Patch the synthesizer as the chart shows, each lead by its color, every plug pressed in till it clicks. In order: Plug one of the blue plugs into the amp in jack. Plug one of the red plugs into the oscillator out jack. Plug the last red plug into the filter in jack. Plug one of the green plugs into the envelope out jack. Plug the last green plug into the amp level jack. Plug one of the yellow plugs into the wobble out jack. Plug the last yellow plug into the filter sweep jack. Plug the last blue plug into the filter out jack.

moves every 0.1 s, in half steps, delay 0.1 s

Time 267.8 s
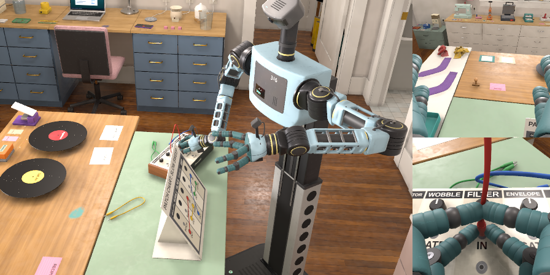C532 R477817728418542538544505590000t519496609i519507610m481511629r481490628e537731752 L515679523401514496496499600112t519566631i519434631m481434631r481566631e644679544

R501512503
hold
hold
hold
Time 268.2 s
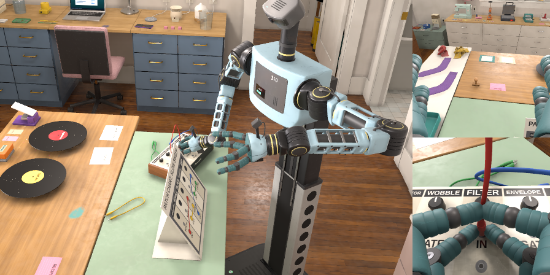C532 R477818728418542538544505590000t519496609i519507610m481511629r481490628e537731751 L516679522401514496496499600112t519566631i519434631m481434631r481566631e644679544

hold
hold
R499506502
R499508502
hold
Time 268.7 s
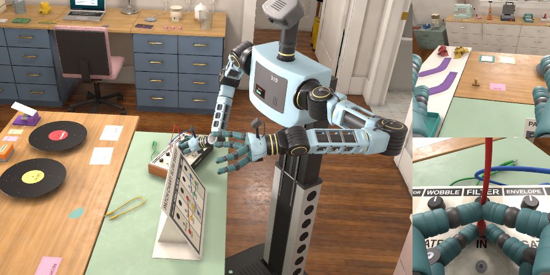C532 R477818728418542538544505590000t519496609i519507610m481511629r481490628e537731751 L516679523401514496496499600112t519566631i519434631m481434631r481566631e644679544

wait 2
R499502502
R499500502
R499498502
R499496502
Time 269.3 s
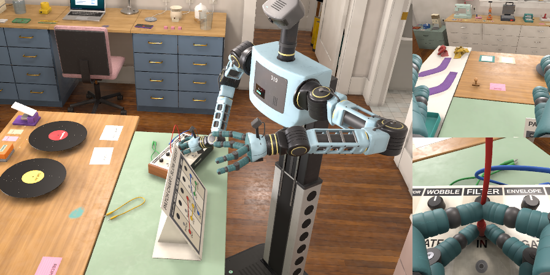C532 R477818728418543538544505590000t519496609i519507610m481511629r481490628e537731751 L515679523401514496496499600112t519566631i519434631m481434631r481566631e644679544

hold
hold
hold
Rt500499496i500497493m500500490r500499490
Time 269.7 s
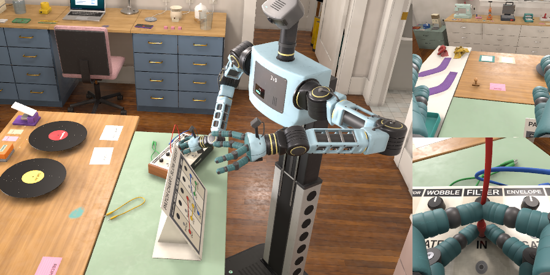C532 R477818729418543538544505590000t519496609i519507610m481511628r481490628e537731751 L515679523401514496496499600112t519566631i519434631m481434631r481566631e644679544

Rt500474499i500521498m500517473r500483473
R502498501t500472499i500524498m500519475r500480472
Rt500479499i500522500m500514485r500485485
Rt500497501i500507501m500503499r500496500
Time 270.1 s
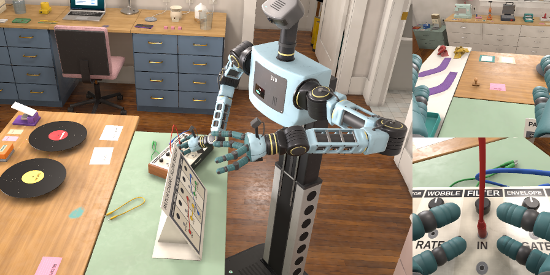C532 R477817728418543538544505590032t519476608i519524608m481521605r481479604e537731751 L515679523401514496496499600112t519566631i519434631m481434631r481566631e644679544

Rt500499501i500502501m500504504r500496505
Ri500501501
Ri500501501m500502502
Rr500499501
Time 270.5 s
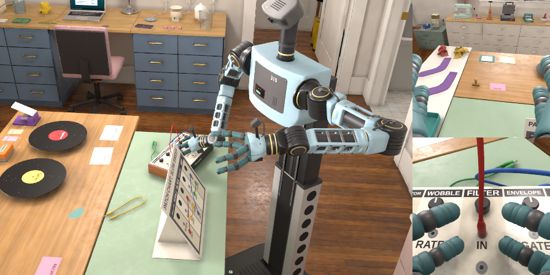C532 R477817729418543538544505590033t519475609i519525609m481524609r481475609e537731751 L515679523401514496496499600112t519566631i519434631m481434631r481566631e644679544

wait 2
R508498498
R516494495
R526488489e503496504
R535482487
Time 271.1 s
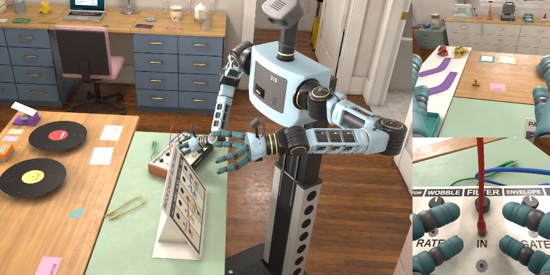C532 R479817728418543538544505590034t519475609i519525609m481525609r481475609e538731752 L515679523401514496496499600112t519566631i519434631m481434631r481566631e644679544

R536472485
R536466485
R531458485
R530458487
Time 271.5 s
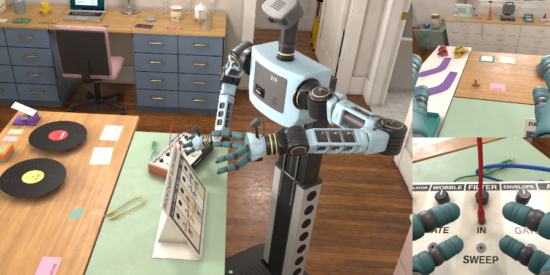C532 R484813726418543538544505590034t519475609i519525609m481525609r481475609e539729754 L515679523401514496496499600112t519566631i519434631m481434631r481566631e644679544

R524462490
R520470493
hold
hold
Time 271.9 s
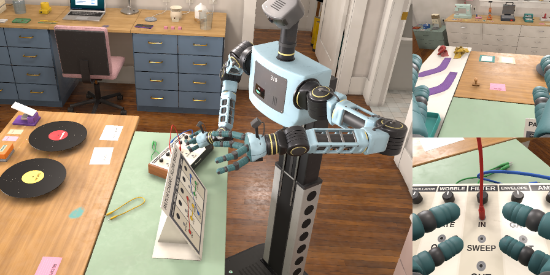C532 R487807724418543538544505590034t519475609i519525609m481525609r481475609e539726756 L515679523401514496496499600112t519566631i519434631m481434631r481566631e644679544

R504496500
hold
hold
hold
